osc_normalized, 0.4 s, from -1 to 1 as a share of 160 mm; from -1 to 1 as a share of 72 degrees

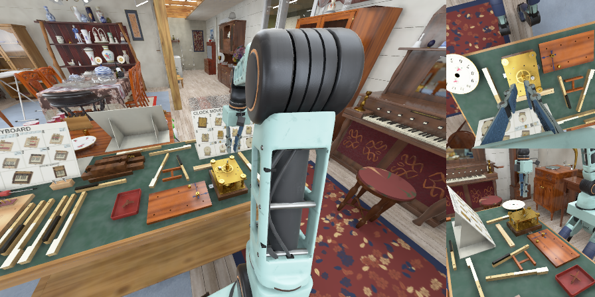R 478 -129 231, 4 6 -100, 3 100 6, 20. Base. Camera 2 103 602, 76 -30 -58, -37 -93 0

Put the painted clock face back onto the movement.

[-0.167, -0.261, 0.014, 0.148, -0.100, -0.104, 0.70, 0.000, 0.000, 0.000]
